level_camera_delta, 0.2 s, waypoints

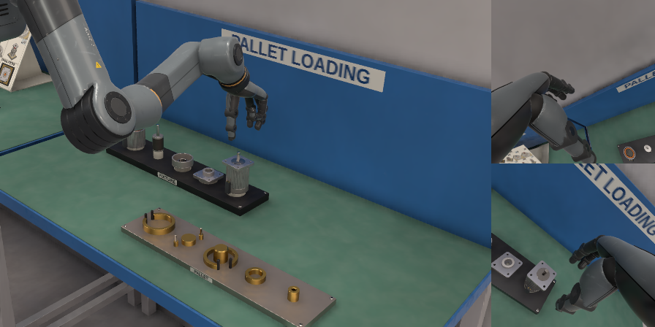R 19 558 1297, 0 100 0, 60 0 80, 65, tips 17 9 125, 27 90 126, 6 91 125, -13 40 66. L -241 122 1571, 0 100 0, -47 0 -88, 96, tips 17 13 122, 29 -106 123, 6 -107 125, -18 -107 121. Camera 769, 2 45 89, 100 -5 0

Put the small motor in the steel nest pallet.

R495518529500507500502t500495499i500502499m500502500r500500500 L500500500
